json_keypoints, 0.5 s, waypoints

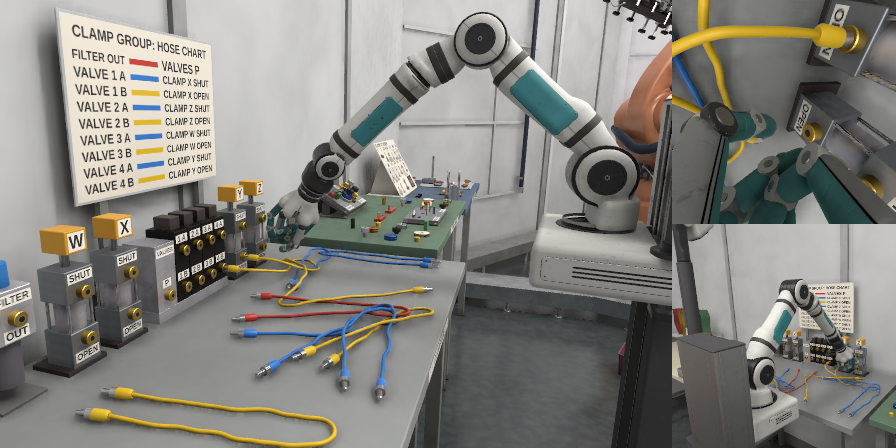R 763 61 74, 56 -7 -83, 65 -59 48, 28, tips 0 -24 145, -20 7 93, 16 21 146, -9 13 147, 12 4 124. Base. Camera 123 1132 393, 40 -89 -22, -91 -42 1
{"arm": {"points": [696.0, 68.9, 172.9, 747.4, 75.1, 61.9, 778.7, 46.6, 85.4], "thumb": [0.0, -24.1, 145.2], "index": [-20.0, 6.8, 93.0], "middle": [15.7, 21.4, 146.4], "ring": [-9.2, 13.1, 146.8], "little": [12.3, 3.9, 124.3]}, "base": [0.0, 0.0, 0.000]}

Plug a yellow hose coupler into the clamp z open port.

{"arm": {"points": [687.0, 68.9, 177.8, 737.8, 75.6, 66.4, 770.1, 46.2, 90.6], "thumb": [0.0, -26.3, 146.6], "index": [-20.0, 6.7, 93.9], "middle": [15.8, 21.3, 146.4], "ring": [-9.3, 13.2, 146.8], "little": [12.7, 3.6, 124.0]}, "base": [-0.2, -0.1, 0.000]}
